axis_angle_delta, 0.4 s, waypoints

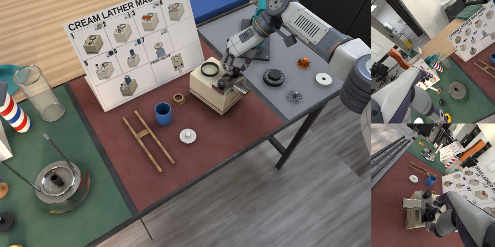R 669 -395 135, 1 1 -100, 31 95 1, 26, tips 15 26 124, 24 67 125, 6 67 125, -10 40 66, -21 39 59. L 564 233 408, 0 0 -100, -100 0 0, 96, tips 15 12 123, 21 -106 124, 4 -106 125, -13 -107 122, -28 -104 102. Camera 227 82 794, 45 -29 -84, -54 -84 0

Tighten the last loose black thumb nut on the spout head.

right position: 0.0 0.0 0.0; rotation: -0.87 0.42 0.28 0.2; gripper: 1.7; thumb: 0.0 0.5 0.0; index: 0.0 -0.5 0.0; middle: 0.0 -0.5 0.0; ring: 0.0 0.0 0.0; little: 0.0 0.0 -0.1
left position: 0.0 0.0 0.0; rotation: -0.67 -0.72 -0.21 0.1
